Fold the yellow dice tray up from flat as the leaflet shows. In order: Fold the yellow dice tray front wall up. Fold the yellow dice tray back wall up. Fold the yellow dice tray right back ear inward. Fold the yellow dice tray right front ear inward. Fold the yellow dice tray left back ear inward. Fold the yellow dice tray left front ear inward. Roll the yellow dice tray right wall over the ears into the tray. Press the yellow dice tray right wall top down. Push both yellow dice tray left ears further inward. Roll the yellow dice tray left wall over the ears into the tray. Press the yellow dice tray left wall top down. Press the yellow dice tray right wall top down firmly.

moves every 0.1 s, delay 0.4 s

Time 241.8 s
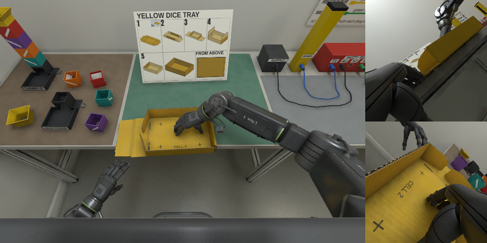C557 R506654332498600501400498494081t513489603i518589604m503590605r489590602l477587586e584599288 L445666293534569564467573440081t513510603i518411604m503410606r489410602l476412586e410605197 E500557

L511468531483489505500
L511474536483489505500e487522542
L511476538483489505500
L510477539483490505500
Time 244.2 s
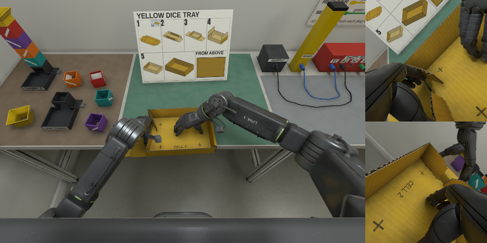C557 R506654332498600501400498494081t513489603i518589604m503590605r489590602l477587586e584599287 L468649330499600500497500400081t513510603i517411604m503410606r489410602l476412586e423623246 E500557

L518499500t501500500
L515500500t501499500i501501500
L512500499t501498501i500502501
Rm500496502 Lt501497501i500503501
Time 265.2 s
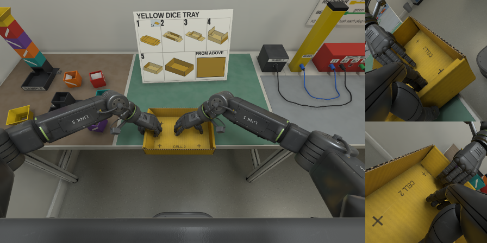C557 R506654332498600501400498494081t513490603i518589604m503590606r489590602l477587586e584599287 L467652329491600501400491500024t513477604i517441605m504440605r490441602l476441592e398587282 E500557

L494501499500500492500t501487497i500510498m500506499l500501500
L495501500500500492500i500511497m500507498r500502500
Rt500499500 L495500500500500493500t501487496i499512497
Lt501486495i499513496m500509497r500503499l500501500
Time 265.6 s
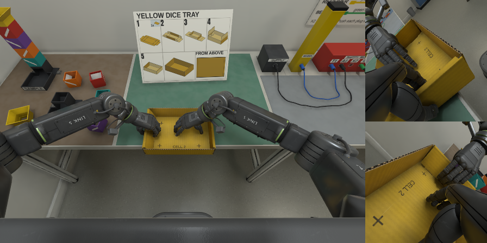C557 R506654332498600501400498494081t513490603i518589604m503590605r489590602l477587586e584599287 L466652329497600501400497500022t513475603i518441605m504440605r490441602l477444592e397587280 E500557

Rm501497502 Lt501485495i499514496r500504499l500502500
Rm501496502 Lt502484494i500515496m500510497
Rt500499499m501495502 L499500500500499499500t502483494i500515496l500503499
Rm501494501 Lt502481493i500516496
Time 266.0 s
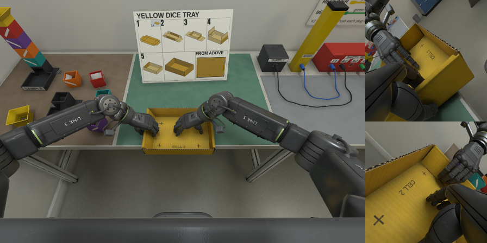C557 R506654332498600501400498494081t513490603i518589604m503592605r489590602l477587586e584599287 L466652329505600501400505500020t513473603i517441605m504440606r490441602l477444592e395588278 E500557

hold
Rt500501500m501493501 Lt502479491i499516495m500510496r500504499
Rt500500501m501492502 Lt503477491
Lt503476490i499518494m500511496
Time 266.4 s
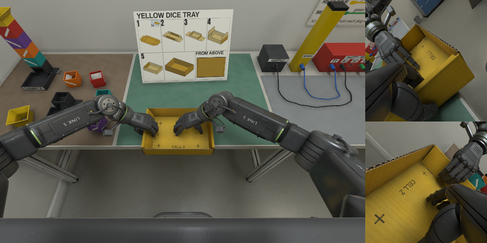C557 R506654332498600501400498494081t513490603i518589604m503592605r489590602l477587586e584599287 L465652329506600501400506500019t513473603i518442605m503441606r490442602l477445592e395588277 E500557

Rm501492502 Lt503475489i499519494r500504499
Rm501491502
Rt500501500 Lt503474488i500518493m501511496r500504499
hold
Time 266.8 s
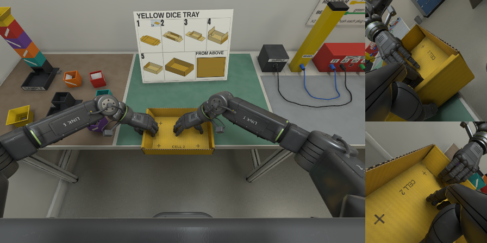C557 R506654332498600501400498494081t513489603i518589604m503592605r489590602l477587586e584599287 L465652329506600501400506500018t513473603i517442605m503442605r490442602l477446592e395588277 E500557

Rm501492502
Li499515494m500508497l500501500
Lt503479490r500501500
Rm500494501
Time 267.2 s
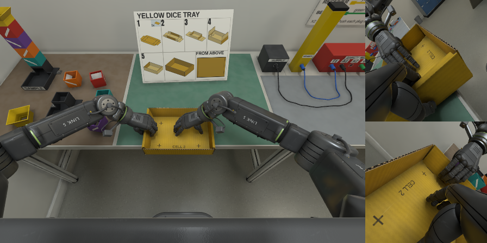C557 R506654332498600501400498494081t513489603i518589604m503590605r489590602l477587586e584599287 L465652329507600501400507500009t513469602i518447604m504447604r489446601l477447591e395588277 E500557

L501499499500500499500t503478489i499515494m500507497
Rt500499500 L500499499500500496500m500508497r500501500l500501500
L499499499500500492500
Rm500495502 L498499499500500489500
L498498500500500488500t503478489i499516493m500509497r500502500
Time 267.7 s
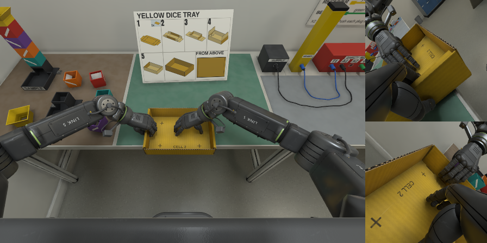C557 R506654332498600501400498494081t513490603i518589604m504589605r489590602l477587586e584599287 L465652329507600501400507500004t513466602i518450604m504449604r490448601l477447591e395588277 E500557

L498498500500500488500
Rm500496502 L498497500500500490500
Li499517493m501509496r501504499l501503500
hold
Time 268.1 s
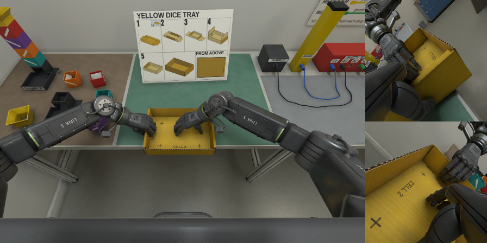C557 R506654332498600501400498494081t513489603i518589604m504588605r489590602l477587586e584599287 L465652329513599501401513500004t513466602i518450604m503449604r489448601l477447592e395589275 E500557

hold
Rm499495501
L500498500500499499500
Ll501504499
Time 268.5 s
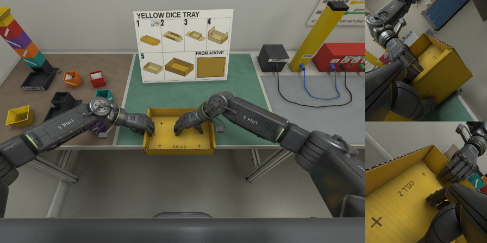C557 R506654332498600501400498494081t513489603i518589604m504589606r489590602l477587586e584599287 L465652329525597501403525500004t513466602i518450605m503450605r490448602l477447592e395591273 E500557

hold
Rm500495501 L500498499501500501500
L501499499501500506500
L502500499500500511500
Rt500501500 L503502499500499516500
L504503499500499518500
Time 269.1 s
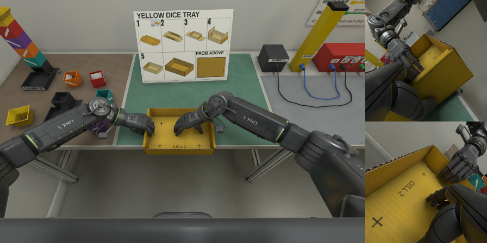C557 R506654332498600501400498494081t513489603i518589604m503590605r489590602l477587586e584599287 L465652329525597500403525500004t514466602i519450605m504450605r490449602l477447592e395592273 E500557

L504505499500499518500
L504506499500500516500
L503506499500500511500
hold
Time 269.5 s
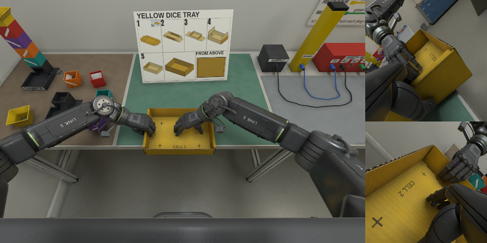C557 R506654332498600501400498494081t513489603i518589604m503590605r489590602l477587586e584599287 L465652329513599501401513500004t514466602i519450605m504450605r490449601l477448592e395590275 E500557

Rm501495501 L501505499
hold
Rm501495502
hold
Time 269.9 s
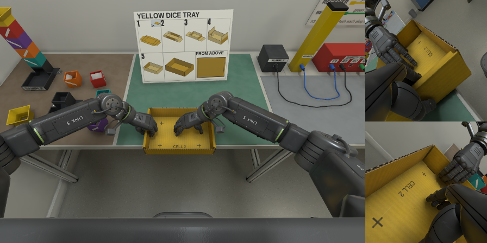C557 R506654332498600501400498494081t513490603i518589604m503590605r489590602l477587586e584599287 L465652330499600501400499500004t514467603i518451604m504451604r490450601l478450591e396587279 E500557

Rm502495502 Li498514494m500506498r500502499l499500500
hold
hold
hold
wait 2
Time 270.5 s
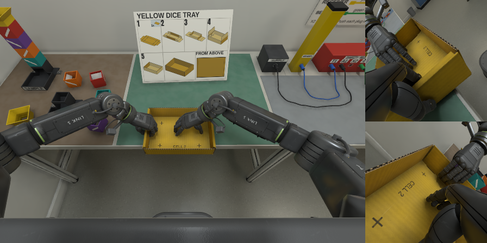C557 R506654332498600501400498494081t513490603i518589604m503590605r489590602l477587586e584599288 L465652330497600501400497500004t514467603i518451604m504451604r490450601l478450591e396587280 E500557

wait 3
R502499498499503498500 L500504500
R502493498499506498500 L500502500500500498500
R502482498500506498500
R501469499500504499500 L500501499500500497500
R502458499500503501500m499503499
R504452499500502504500 L501500499
R511451499500503505500m499504499
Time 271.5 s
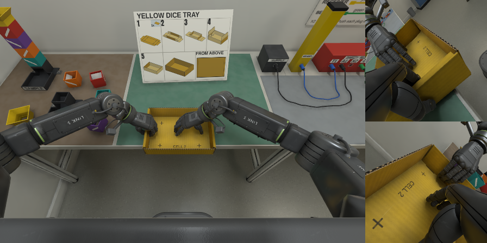C557 R506654332499600500400499497081t513490603i518589604m504588606r489590602l477587586e585599287 L465652330497600501400497500004t513467603i516451604m504451604r490450601l477450591e396587280 E500557

R517455498500504506500 L501501499
R519467499500505505500 L500501501
R519479501 L500501505
R521486503500504503500 L499501512
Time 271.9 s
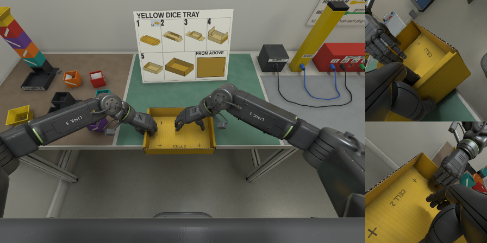C557 R506645331499600501400499501081t513490603i518589604m504587606r489590602l477587586e588595287 L465652329499600501400499500004t513467603i516451604m504450605r490450601l477450591e396587279 E500557

R524489505500504502500 L498500518
R528489506500505503500 L497500522t503477490m500507497l500501500
R530490507500505502500 L497501525
R530492507500505502500 L497501526
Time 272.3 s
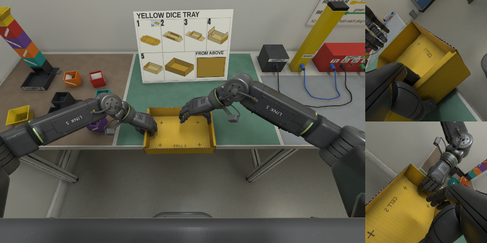C557 R511631331493600501400493506081t513490603i518589604m504589606r489590602l477587586e595591285 L465652330500600501400500500004t513467603i516451604m504450605r490450601l477450591e396587279 E500557

R531494507500505502500 L496501527500499500500
R531497506500505502500 L496501527
R531498506500504502500 L496501526
R531498505500504502500 L496501523
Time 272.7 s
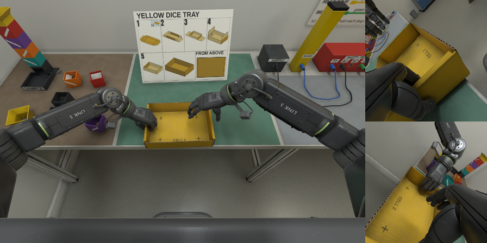C557 R519627333490600502401490510081t513490603i518589604m504589606r489590602l477587586e601589282 L464652336500600501400500500004t513467603i516451604m503450605r490450601l477451591e399588282 E500557

R530497505500504501500 L497501520
R526497505500504501500 L497501515
R520497504500503501500 L498501511
R513498502
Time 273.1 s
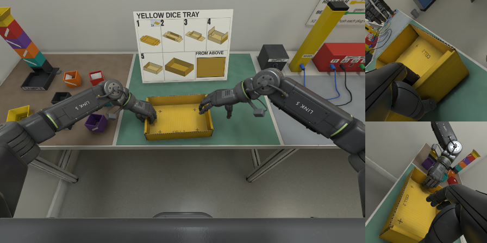C557 R529626336488599502402488516081t513490603i518589604m504589606r489590602l477587586e606587278 L463652345500600500400500500004t513467603i516450604m503451605r490451601l477451591e404588286 E500557

hold
hold
hold
hold
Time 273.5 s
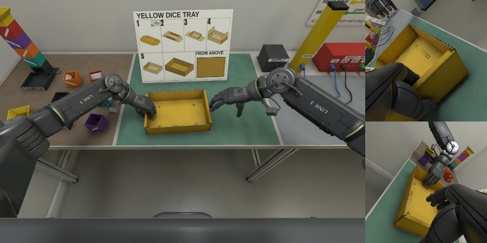C557 R537625338486599503403486520081t513490603i518589604m504589606r489590602l477587586e609585274 L462652350500600500400500499004t513467603i516450604m503451605r490451601l477451591e408588289 E500557

hold
Lt502478489i501516493r500502499l500501500
R499500500
hold
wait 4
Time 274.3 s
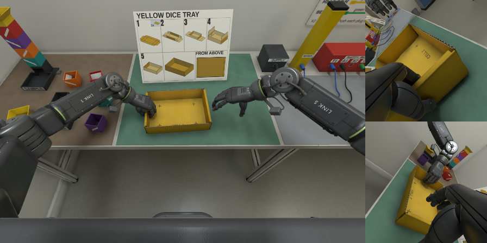C557 R539625338486599503403486520081t513490603i518589604m504589606r489590602l477587586e610584274 L462652351500600501400500499004t514467603i517450605m503451605r490451600l477452591e409588290 E500557

hold
hold
hold
hold
hold
hold
hold
Lt500478489i499515493l501501500
hold
hold
hold
hold
hold
hold
hold
hold
Ll499501500
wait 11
Lt500482492i500513495m501505498l501501499
L499502499t499487495i500510497m501504499r500501500l501501500
Lt500495499i500503499m500501500l500501500
Lt500501500i499500500m499500500r500499500l499499500
L499502499i499499500m499499500l499498500
Lt500501500i500498500m500498500r500498500
Lt500502500i500498500m500497500r500497500l500497500
hold
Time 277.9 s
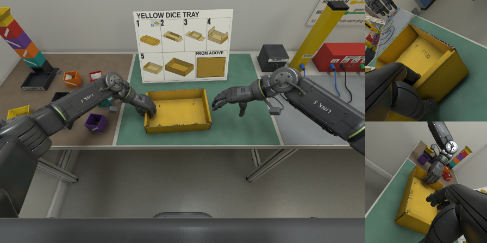C557 R539625338486599503403486520081t513490603i518589604m504589606r489590602l477587586e610584274 L462652351500600501400500499005t513467604i518450605m504450605r490451601l477452592e409588290 E500557

Lt500501499i500499499r500499500
Lt500502500i500498500l500498500
L500497499500496500500t500509500i500493500m500494500r500494501l499490500
L500494499500493500500t499506501i500495501m500497500r500496501l500493500
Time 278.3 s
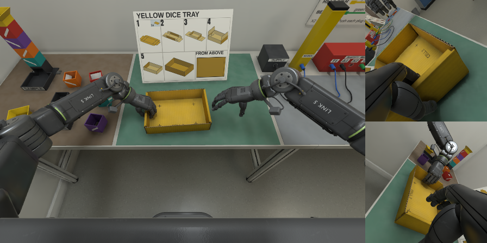C558 R539625338486599503403486520081t513490603i518589604m504589606r489590602l477587586e610584274 L462652351500600501400500499010t514469604i517447605m503448605r490449601l476450592e409588290 E500557

L500487499500493500500t499510501i501491501m500493500r500491501l500491500
L500480499t499505500i501496500m500497500r500496501l501497500
L499473499t500509500i501492500m500493500r500492501l501492500
L497470499t500502500i500499500m500499500r500499500l500498500
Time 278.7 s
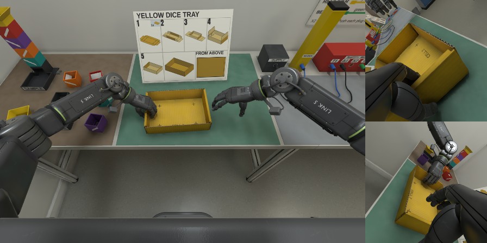C558 R539625338486599503403486520081t513490603i518589604m504589606r489590602l477587586e610584274 L462652351500600501400500498019t513475604i517443605m503444605r490445601l476443592e409588290 E500557

L494468499t500506500i500494500m500494500r500494500l500494500
L489469500t500503500i500498500m500497500r500497500l500498500
L483474500t500508500i500492500m500492500r500492500l500492500
L478481499t500503500i500498500m500498500r500498500l500497500
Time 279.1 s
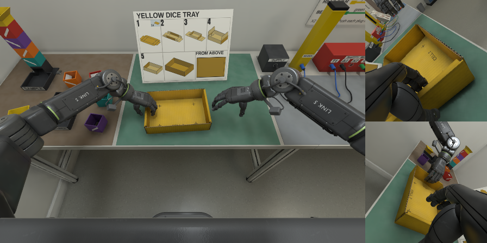C558 R539625338486599503403486520081t513490603i518589604m504589606r489590602l477587586e610584274 L462646351500600501400500493034t512483604i518435605m503438605r490437602l477435592e406586289 E500557

L476490499t500507500i500493500m500494500r500493500l500494500
L477497499t500510500i500490500m500490500r500490500l500492498
L482503499t500515500i500486500m500485500r500485500l500488496
L488506499t500517499i500487499m500483500r500486500l501491496
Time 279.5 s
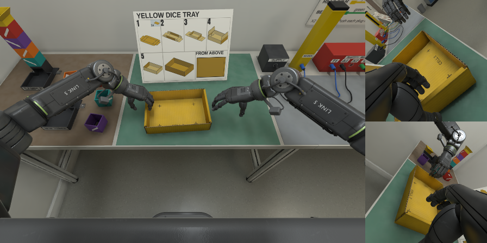C558 R539625338486599503403486520081t513490603i518589604m504589606r489590602l477587586e610584274 L459638351499600501400500492043t512487604i518431605m503434605r490433602l477431592e402582288 E500557

L493505499l500493497
L496503499i500496499r500493500l499494497
Ll499496498
hold
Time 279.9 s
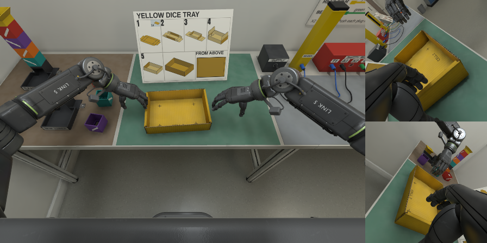C558 R539625338486599503403486520081t513490603i518589604m504589606r489590602l477587586e610584274 L452636351500600501400500493071t512501605i518416606m503420606r490419603l477419589e399580286 E500557

hold
hold
hold
hold
hold
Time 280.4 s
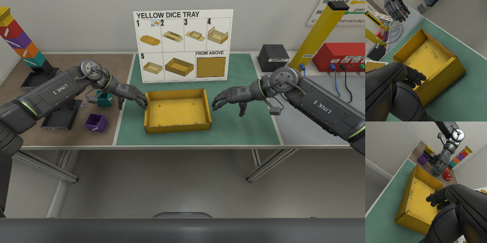C558 R539625338486599503403486520081t513490603i518589604m504589606r489590602l477587586e610584274 L451638351500600500400500492081t512510603i518411604m503411605r490409603l476412586e398581286 E500557

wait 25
L500501499
L501503499
L501505499
L500506499
L500506499
L500506499
L500507500
L499508500
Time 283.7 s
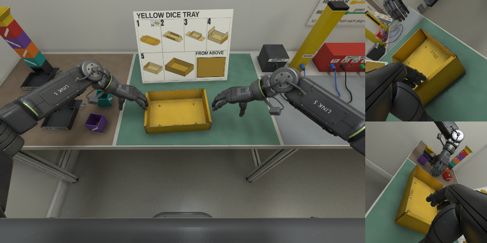C558 R539625338486599503403486520081t513490603i518589604m504589606r489590602l477587586e610584274 L451639351500600500400500493081t512510603i518411604m503411605r490409603l476412586e399581286 E500557

Lm501500501
hold
L500507499
Lm500501502
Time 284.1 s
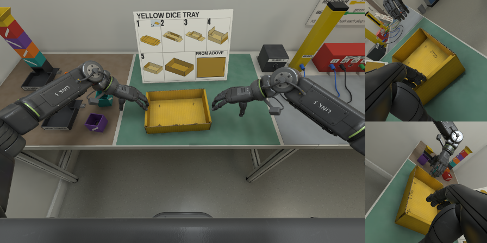C557 R539625338486599503403486520081t513490603i518589604m504589606r489590602l477587586e610584274 L451640352501600501400501492081t512510603i518411604m503410604r490409603l476412586e399582286 E500557

Li499500500
Lm499502502
L500506499m499502502
hold
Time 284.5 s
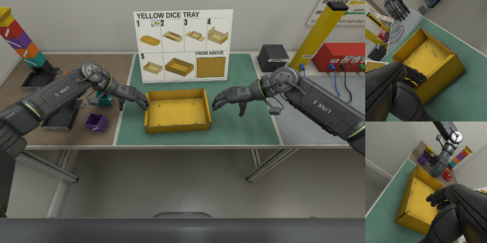C557 R539625338486599503403486520081t513490603i518589604m504589606r489590602l477587586e610585274 L451640352502600501400502493081t512511603i518411604m504409604r490409603l476412586e399582286 E500557

R500500500 Lm500502503
hold
hold
Lm499503502
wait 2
